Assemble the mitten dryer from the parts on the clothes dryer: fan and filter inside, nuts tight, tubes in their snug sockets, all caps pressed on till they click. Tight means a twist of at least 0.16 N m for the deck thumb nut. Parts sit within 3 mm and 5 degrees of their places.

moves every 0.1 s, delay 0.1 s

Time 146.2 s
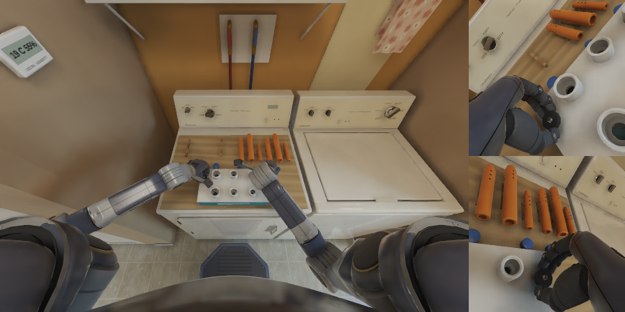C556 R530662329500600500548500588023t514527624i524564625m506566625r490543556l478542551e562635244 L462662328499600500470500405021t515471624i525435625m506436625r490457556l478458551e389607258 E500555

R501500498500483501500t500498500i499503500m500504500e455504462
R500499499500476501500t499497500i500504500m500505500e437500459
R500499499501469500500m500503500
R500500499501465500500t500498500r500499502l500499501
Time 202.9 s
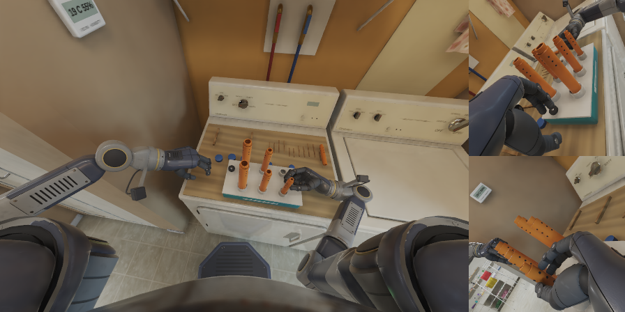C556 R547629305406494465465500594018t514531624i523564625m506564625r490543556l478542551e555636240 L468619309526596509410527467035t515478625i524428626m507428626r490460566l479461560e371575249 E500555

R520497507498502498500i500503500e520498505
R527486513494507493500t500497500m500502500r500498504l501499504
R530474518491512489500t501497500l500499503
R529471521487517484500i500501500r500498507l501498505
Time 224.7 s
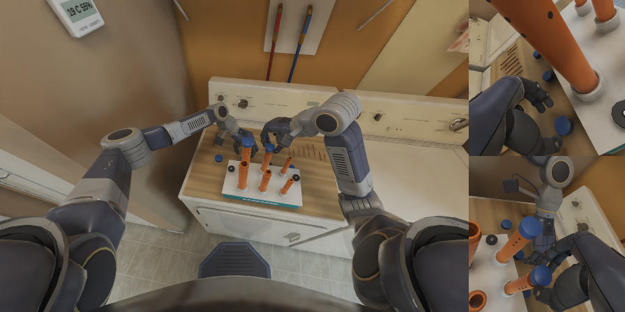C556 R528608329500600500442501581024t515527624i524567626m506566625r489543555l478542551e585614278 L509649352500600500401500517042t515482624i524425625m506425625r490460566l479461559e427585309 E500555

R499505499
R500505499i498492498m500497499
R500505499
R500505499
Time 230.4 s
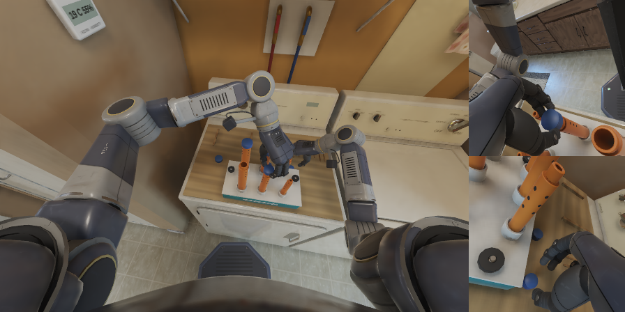C556 R564650340500600500409500542036t515521624i523572626m506572626r490540566l479539559e586623260 L524608308500600500442500581024t515473624i523432625m506434625r490457556l478458551e438567315 E500555

L499505499500500500500
L499505499
L498505498
L498505498
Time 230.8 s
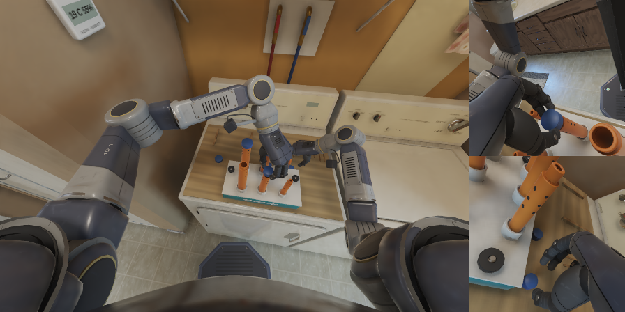C556 R564650340500600500409500542036t515521624i523572626m506572626r490540566l479539559e586623260 L524611308499600499442500581024t515473624i523432625m506434625r490457556l478458551e438569314 E500555

L499505499t500487496i499508498
L499505499
L499504499
L499505499t501486496
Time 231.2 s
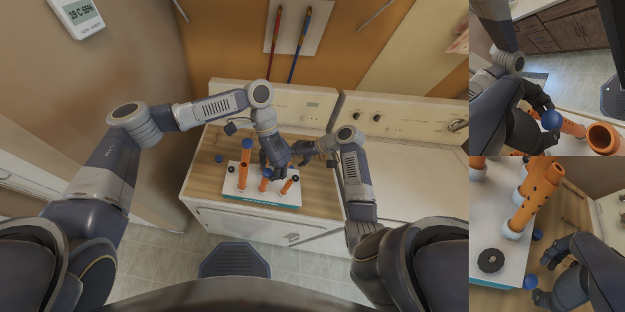C556 R564650340500600500409500542036t515521624i523572626m506572626r490540566l479539559e586623260 L524613308500600499442500581024t515472624i524432625m506434624r490457556l478458551e438570314 E500555

Lt501484495i499509497m500506498
Lt501481494i499510497m500507498
Lt501480494i499511497
hold
L498503499t501486496i499507498m500505498
R499501499 L498501499t500496499i499502499m500502499
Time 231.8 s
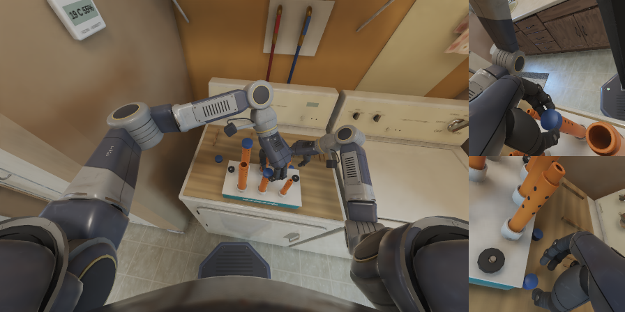C556 R564650340500600500409500542036t515521624i523572626m506572626r490540566l479539559e586623260 L524613308500600499442501581024t515472624i524433625m506435624r490457556l478458551e438570314 E500555

R499505498 L498499499t500501500i500499500m500499500
R498513498500499500500 L498498499t500502500i500498500m500498500
R498518499 L499495499t500503500i500497500m500497500
R499517499 L499484499t500503500i500496500m500496500e500489501
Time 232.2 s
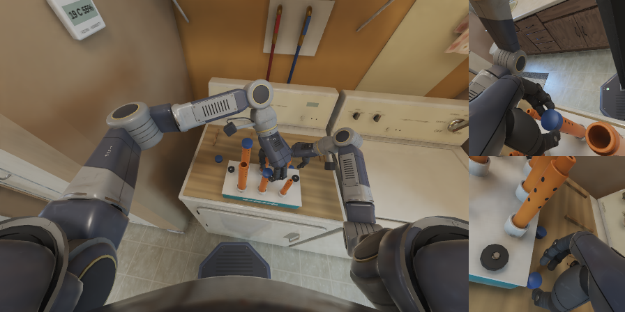C556 R563656340500600500409500541036t515521624i523572626m506572626r490540566l479539559e585624259 L524612308500600499442500581029t515475624i524430625m506432624r490457556l478458551e438570314 E500555

R499514498 L498472500e502482502
R499508498 L493460504t500503500m500497500r500500503l500500502e498480501
R499502499t500504500i500494500m500495500 L487452510t500506501i500496501m500494501r500502506l500501504e497477501
R499500499t500508500i500492500m500492500 L476450522t500507501i499495501m500493501r500503507l501502506e492475499
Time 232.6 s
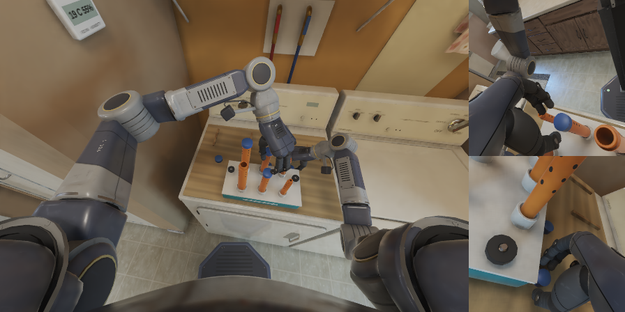C556 R563660340500600500409500541034t515522624i523571626m506571626r490540566l479539559e583625258 L521596311500600500442500581038t515479624i524426625m506427624r490457559l478459553e437561315 E500555

R499501499t500506499i500496499m500497499r500500499 L465455532r500501504l500501503e488478498
Rt500502500i500496500m500496500r501500500 L459473537r500500502l500500502e484487497
Rt500503500i500496500m500495500 L457496539r500500502l500500502e483497497
Rt500502501 L457522540r500501503e485511498
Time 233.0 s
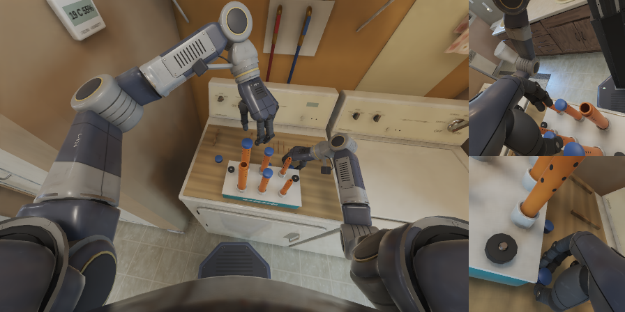C556 R563661340500600500409500541022t515527624i523564626m506564626r491540566l479539559e583625258 L505584327500600499442501581047t515484625i523422626m506422625r490459564l478460557e430555314 E500555

R499498499t500501500i500498500m500499500 L457540540r500500502e486517498
R499492499t501510497i500496498m500497498r499501498l500500499 L458547540r500500501
R499485499t502519494i499492497m500493496r499500497l500500497 L459549538l500501501
R500471499t502520494i499491497m500491496 L463549534
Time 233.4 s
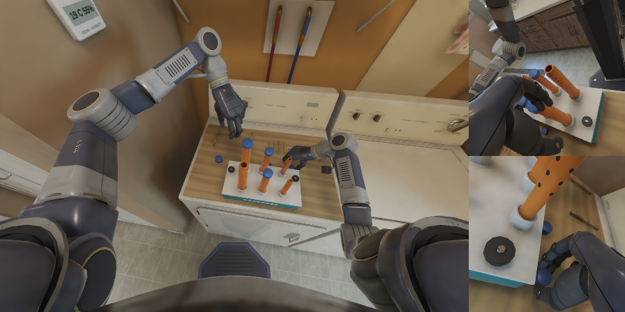C556 R563657340500600500409500541018t515530624i524563625m506563625r490540564l479539558e584625258 L487604344500600499442501581047t515484625i523422626m506422625r490459566l478460559e425564312 E500555

R500458499t502519494i498490497m499490496r500500497l501500497 L469549528e507515501
R499450499t502521493i498488496m499489496r500500497 L481549517l501500500e508517499
R498447497500501500500l501501498 L491549507e508519499
R494445493500505500500r500500497l500500498 L498549501
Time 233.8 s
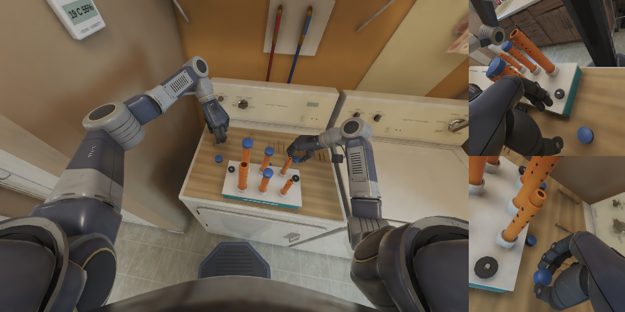C556 R563636340500600500409500542017t515530624i524562625m506562625r490540561l479540555e590619263 L478626353500600499442501581047t515484625i523422626m506422625r490459566l479461559e428571312 E500555

R487447488500512500500 L500548499
R476455479500522500500t502520493i498489497m500491496r500501497l500500498e501499500 L500545498
R469465472499528500500 L499540498
R470479472500527501500t501519494i498490497l500501498 L499527498
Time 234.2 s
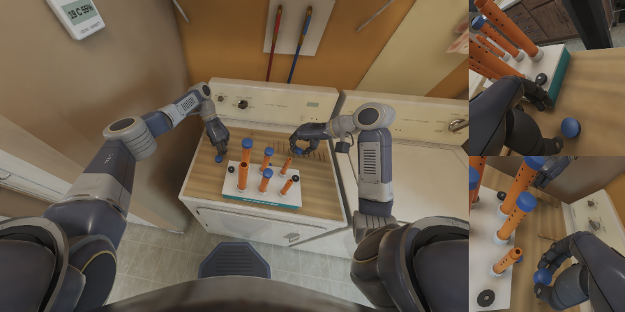C556 R554617331501600500425501567017t515530624i524562625m506562625r490541558l479540553e590619264 L477646353500600499442501581047t515484625i523422626m506422625r490459566l479461559e433581311 E500555

R476491478500522501500 L499515498
R486497487499513500500t501517495m500492497r500501499l500501499 L499506498
R494499495499505500500i498491497l500501499
Rt502516495r500501499
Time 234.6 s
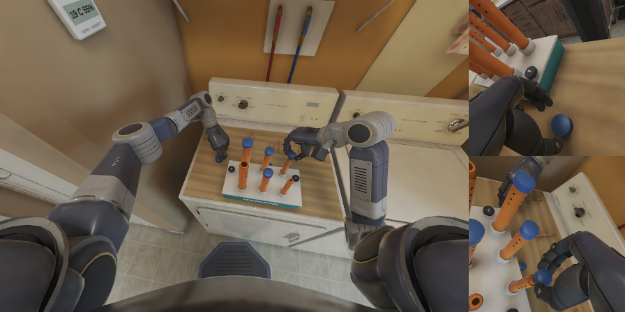C556 R548614326501600500442500581018t515530624i524562625m506562625r490541557l478541551e587622263 L477650353500600499442500581047t515484625i523422626m506422625r490459566l479461559e434583311 E500555

Rr500502499
Rm500493497
Rt501516495
R499500498
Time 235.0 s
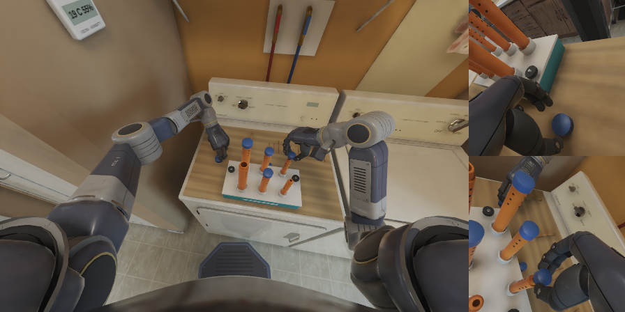C556 R547614326500600500442500581018t515530624i523562625m507563625r490543556l478542551e586622263 L477650353500600499442500581047t515484625i523422626m506422625r490459566l479461559e434583311 E500555

R499502498
R499504498 L500499499
R499505498501501500500
R499505499
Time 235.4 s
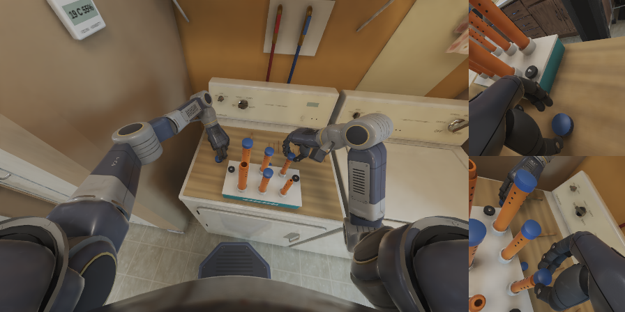C556 R547616325500600500442500582018t515530624i523562625m507563625r490543556l478542551e585623261 L478650354500600499442500581047t515484625i523422626m506422625r490459566l479461559e434582311 E500555

R499505499
R499505499
R500505499
R500505499
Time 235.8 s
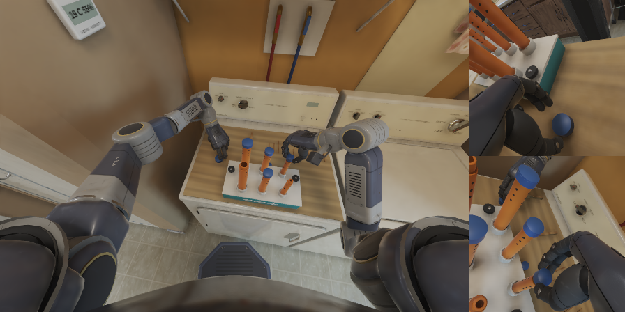C556 R547618325500600500443500582018t515530624i523562625m507563625r490543556l478542551e584625259 L478650354500600499442500581047t515484625i523422626m506422625r490459566l479461559e435582311 E500555

R499505498
R499504498
R499504499
R499505499
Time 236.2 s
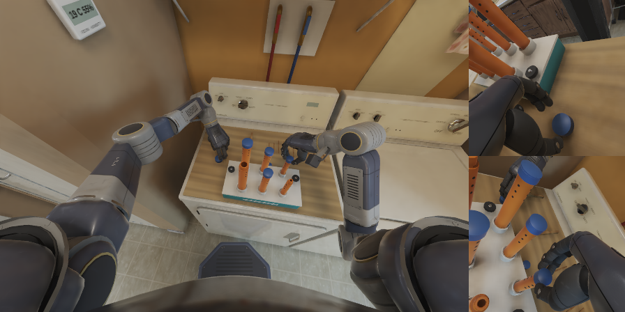C556 R547620325500600501443499582018t515530624i523562625m507562625r490543556l478542551e582626257 L478650354500600500442500581047t515484625i523422626m506422625r490459566l479461559e435582311 E500555

R500505499t502517495m499492497
Rt503518494
Rt503520494i499491497m499491497
Rt503520493i499490497
Rt502515496i499492498m500493498 L500500499
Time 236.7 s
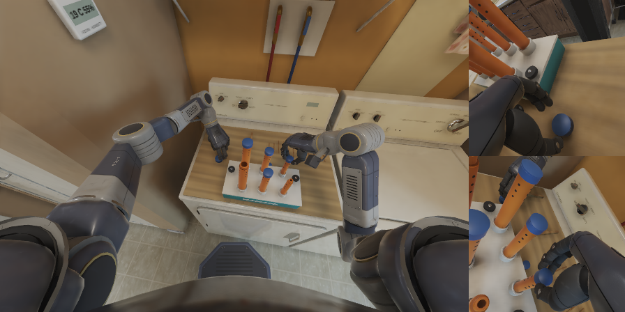C556 R547621326500600501443499582017t515530624i524562625m506562625r490543556l478542551e582626257 L478650354500600500442500581047t515484625i523422626m506422625r490459566l479461559e435583311 E500555

R500502498t501505499i499498500m500498500 L500502499
R500499498t500499500i499501500m500501500 L501505498501500500500
R499499499t500498500i500502500m500502500 L501511498
R499497499500499500500t500497500i500503500m500503500 L500517498
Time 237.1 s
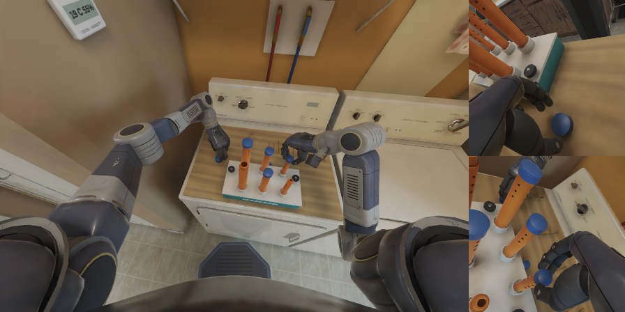C556 R547620325500600501443500582021t514528624i523564626m506564625r490543556l478542551e582626257 L478653354500600500442500581047t515484625i523422626m506422625r490459566l479461559e435584311 E500555

R499487501500496500500t500496500i500504500m500504500 L500518498
R497476504500492500500t500495500i500506500m500506500r500498504l500499504 L500515498
R494472509500483500500t500497500l500499503 L499509499
R491474515500473500500t501498500i500504500m501504500r500498507l501498505e521468536 L499504498t500495500i500505500m500504500
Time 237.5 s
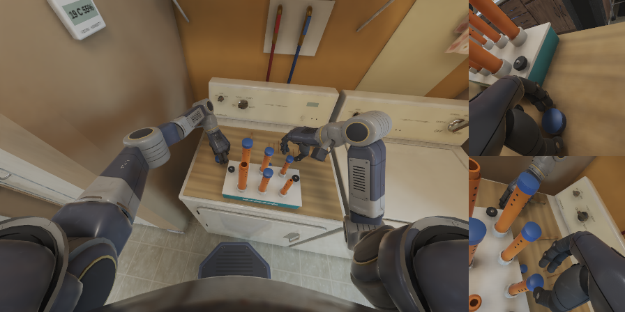C556 R546612328500600500431500573032t514523624i524570626m506570625r490541559l478541553e588619267 L478660354500600500442500581047t515484625i523422626m506422625r490459566l479461559e440586310 E500555

R489483519500467500500t501498500i500503500r500500504l500500503e522464532 L499501498t500494500m500511500
R488495520500465500500r500500504l500500503e513469529 L499500498i500506500m500507500
R488508521500464501500l500500502 Lt500495500i500506500m500505500
R488519520500465501500r500500502 Lt500495500i500505500m500502500
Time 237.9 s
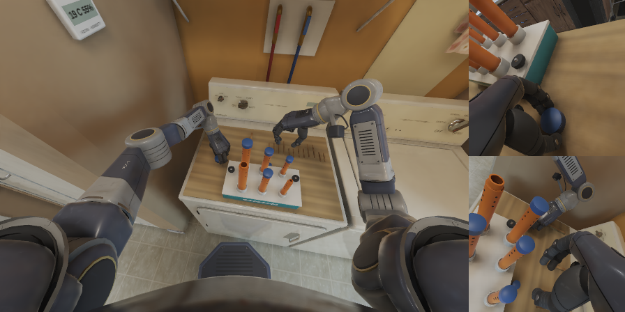C556 R541609337500600500404500528036t515521624i524572626m507572625r490541564l478540557e593606280 L478660353499600500442499581034t515479625i523429626m506430625r490459566l479461559e440587310 E500555

R490532517501470500500r500499502l501499502 Lt501496499i500502499
R492543513501476500500l501500501 L499498498t501488497i499506498m500505498r500500498l500500499
R495548507500486500500l501500501 L499493498t502480494i499510497m500509496r500500497l500500497
R498548502501494500500l500500501e493513492 L500485498t502479494i499511497m500509496
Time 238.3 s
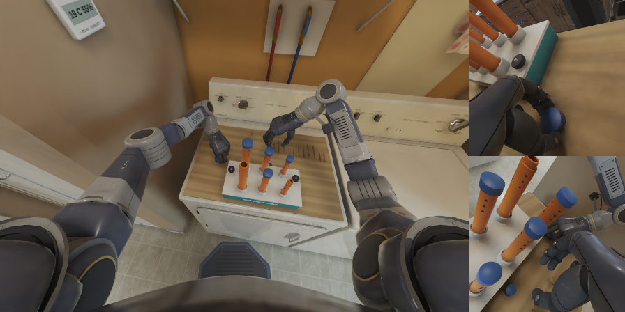C556 R538627343500600499400500492036t515521624i524573626m507572625r490540566l479539559e588607284 L478659353500600500442499581030t515476624i524429625m506432625r490459564l479461558e439586310 E500555

R499548499e495515488 L500472497i499512497m500509497r500500497l501499497e487487503
R500546498e494514488 L499459497t501482495m500508498r500500497e483481504
R500537498 L499450498t501486497i498511498m500506499l501499498e485479504
R500526499 L499447498r500500497l500500498e488478504
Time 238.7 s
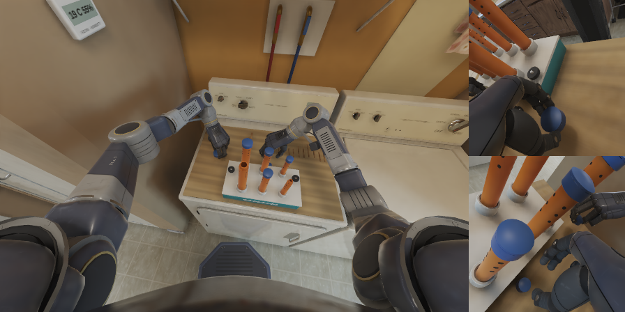C556 R538647343500600500400500491036t515521624i524572626m507572625r490540566l479539560e586613279 L478643353499600501442499581030t515476624i524430625m506433625r490459561l479460555e431579311 E500555

R499514499 L499446498t501483496m500507498l500500498e491477503
L501445497t502481495i498512497m500508497r500499497l500500498e494477502
R500499499500500500500 L505446491500499499500l500499498e492477502
L510446482500497499500t502482495i499511497e487480499
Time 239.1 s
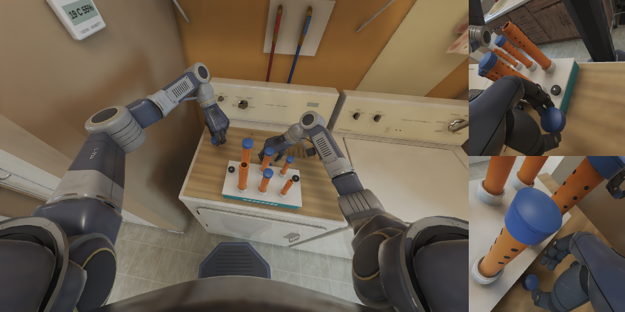C556 R538651343500600500400500491036t515521624i524573626m507572625r490540566l479539560e585614278 L479619352500600501442499581030t515476624i524430626m506433625r490459557l479459552e425569312 E500555

L517447468499494500500t501485496i499510497m500506498r499499499e483482497
L525451457499493500500t501483496i499511498l500499499
L529463451500492500500r500499499
L530476449500491500500t502481496m500507498r500499499
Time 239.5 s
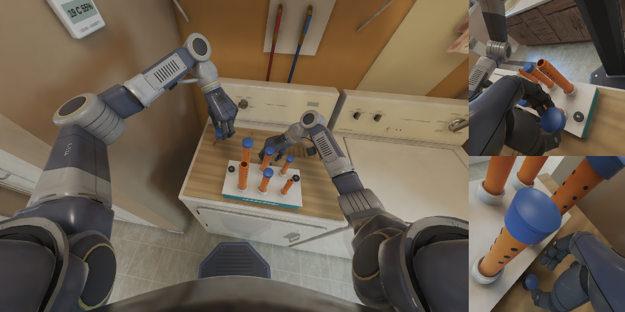C556 R538650344500600500400500491036t515521624i524572626m507572625r490540566l479539560e586614278 L489598335500600501434499575030t515476624i524430626m506433625r490458556l478458551e417562310 E500555

L530490449499491499500t502482496i498511497e492500497
L530500451499491499500t502484496i498510497m500506498e496503498
L525507459499492499500t501486496i498509497m500505498e498506499
L518511469499494499500t501487497i499508498e501506500
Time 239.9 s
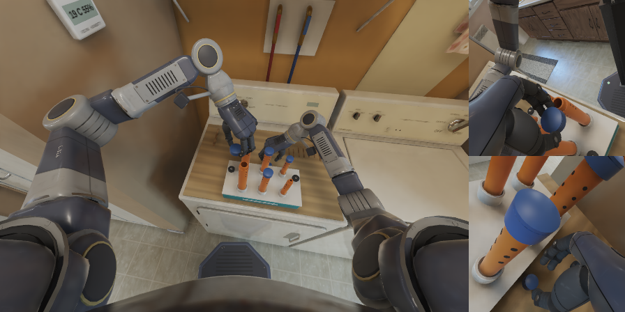C556 R538651344500600500400500491036t515521624i524573626m507572625r490540566l479539560e585614278 L502597315499600501425499566030t515477624i524430625m506433625r490457556l478458551e415563309 E500555

L510509483i499509498
L504504494500499499500t501485497
Lt501486497
Lt501487497i498508498m500504499
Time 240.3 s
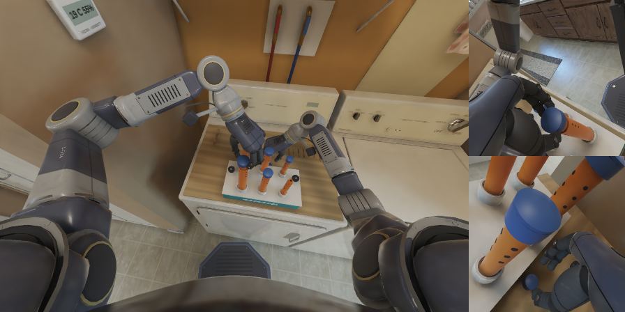C556 R538650344500600500400500491036t515521624i524573626m507572625r490540566l479539560e585614278 L504600311500600500423500564030t515477624i524430625m506433625r490457556l478458551e415565309 E500555

hold
hold
L500500498
L500502499
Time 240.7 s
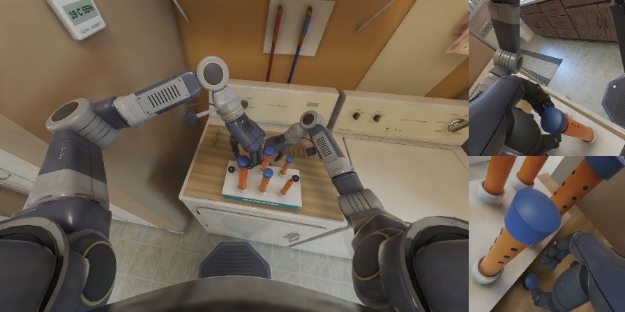C556 R538650344500600500400500491036t515521624i524573626m507572625r490540566l479539560e585614278 L504600311500600500423500564030t515477624i524430625m506433625r490457556l478458551e415565309 E500555

L500505499
L500505499
L500505499
L500505499
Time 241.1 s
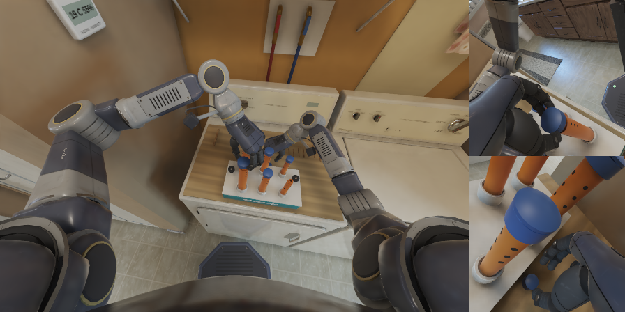C556 R538650344500600500400500491036t515521624i524572626m507572625r490540566l479539560e585614278 L505602311500600500423500564030t515477624i524430625m506433625r490457556l478458551e415566309 E500555

L500505499
L499506499
L499507499t501484496i499510498m500505498
L499508499t502481495i499511498m500506498
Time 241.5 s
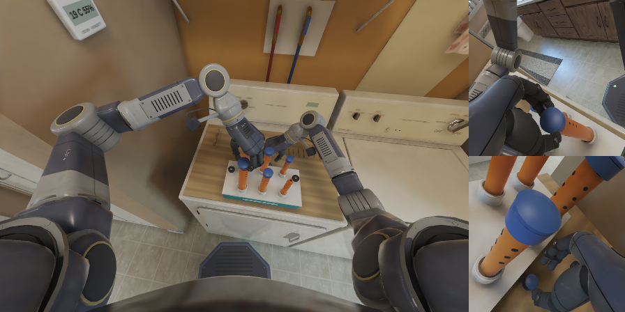C556 R538650344500600500400500491036t515521624i524572626m507572625r490540566l479539560e585614279 L505604311500600500423500564030t515477624i524430625m506433625r490457556l478458551e415568309 E500555

L499505499t502483496i499510498
L499504499t501486497m500505499
L499504498t501485497
Lt502484496m500506498
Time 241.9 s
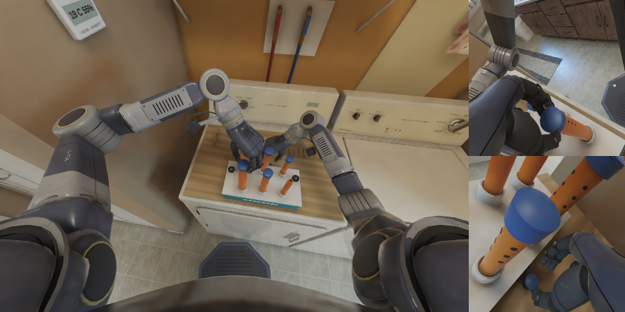C556 R538650344500600500400500491036t515521624i524572626m507572625r490540566l479539560e585614278 L505606311500600500423500564029t515476624i524430625m506433625r490457556l478458551e415569308 E500555

Lt502482495i498511497
Lm500507497
Lt502482496
R499500499 L499501500t501491498i499506499m500503499
R499502499 L499500499t501500500i500500501m500500501
